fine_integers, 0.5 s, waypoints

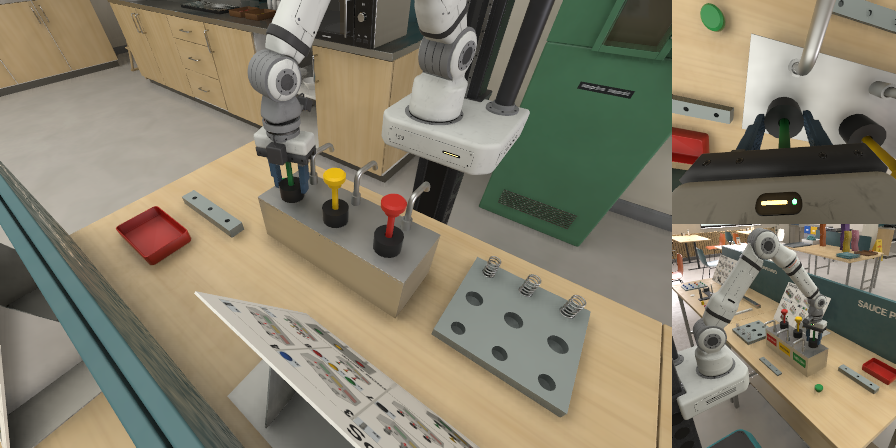R 554 -96 159, 0 0 -100, -32 95 0, 53. Base. Camera 903 322 556, -55 -46 -70, -63 78 -2
55354,-9551,15904,5038,-30981,-20,5296,0,0,0

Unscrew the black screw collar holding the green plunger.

55378,-9549,16278,8048,-30331,-17,4299,-5,0,0
